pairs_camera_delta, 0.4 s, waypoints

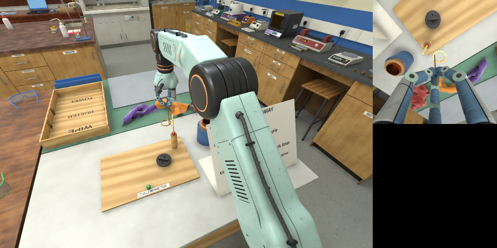R -79 -87 738, -2 75 66, -73 -46 50, 0, tips 0 -5 147, 7 4 146, -8 5 146. Base. Camera 679, 0 -74 -67

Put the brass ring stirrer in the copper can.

position x=+105 y=-35 z=+0 rotation rx=+0.5 ry=-18.3 rz=-16.1 thumb thumb_x=+0 thumb_y=+4 thumb_z=-2 index index_x=-6 index_y=-2 index_z=-3 middle middle_x=+6 middle_y=-4 middle_z=-3 | base forward=+0 left=+0 turn_left=+0.0
